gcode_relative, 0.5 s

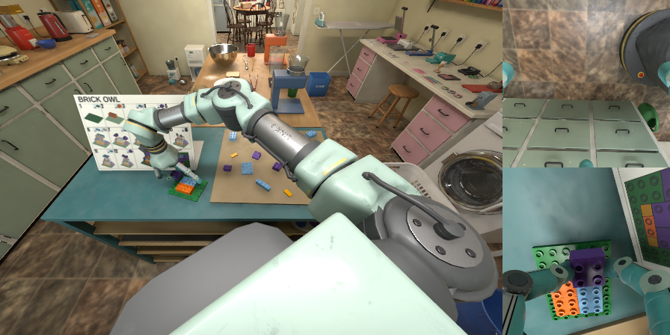R 578 -3 912, 1 -6 -100, 11 -99 6, 85, tips 0 -18 147, 20 11 148, -95 55 130. L 359 429 1095, 0 0 -100, 0 -100 0, 142, tips 0 82 147, 71 -41 147, -71 -41 147. Base. Head -32 50. Camera 91 -37 1432, 54 -34 -77, -53 -85 0

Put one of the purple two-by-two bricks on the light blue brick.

T1 G91 G1 X-0.5 Y-0.3 Z-5.4 A0.0 B0.0 C0.0 S69.9
